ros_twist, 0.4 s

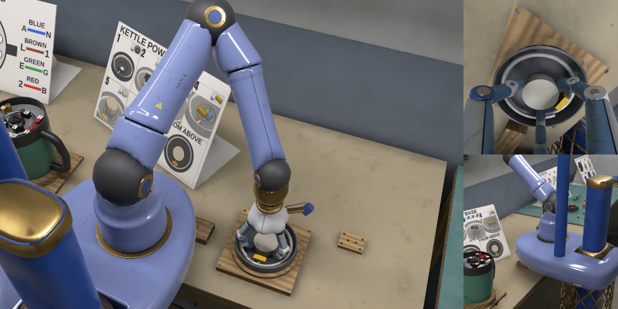R 233 -236 44, 0 0 -100, -100 -9 0, 60, tips 0 -38 146, 33 19 146, -32 18 146. Base. Camera -423 -467 1117, 60 30 -74, 45 -89 1

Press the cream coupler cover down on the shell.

twist: {linear: {x: 0.000, y: 0.000, z: 0.004}, angular: {x: 0.00, y: 0.00, z: 0.00}}
gripper: {position: 0.065}
thumb: {thumb_x: 0.000, thumb_y: -0.001, thumb_z: 0.002}
index: {index_x: 0.003, index_y: 0.001, index_z: 0.000}
middle: {middle_x: -0.006, middle_y: 0.002, middle_z: 0.003}
cmd_vel: {linear: {x: 0.000, y: 0.000}, angular: {z: 0.000}}
